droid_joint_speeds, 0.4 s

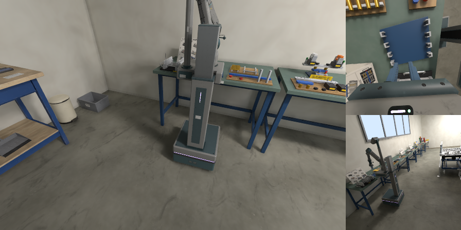R joints -52 28 -61 132 40 41 57, 417 -2 195, -1 0 -100, -100 9 1, 27. Torso joints 610. Base. Camera -1295 -133 569, 78 26 -57, 31 -95 0

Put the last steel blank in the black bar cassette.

[0.48, 0.06, 0.05, -0.10, 0.01, 0.05, -0.40, 0.75, 0.000, 0.000, 0.000, 0.000]
